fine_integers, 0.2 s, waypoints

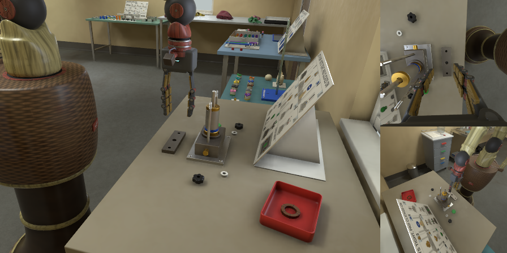R 492 -111 925, 0 0 -100, -96 28 0, 56. Base. Camera 495 -913 1263, 4 89 -44, 100 -3 3
49241,-11119,92513,-18816,25156,46,5640,0,0,0

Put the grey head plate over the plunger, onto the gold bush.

48463,-10963,88139,-18807,25143,17,5642,7,-10,1
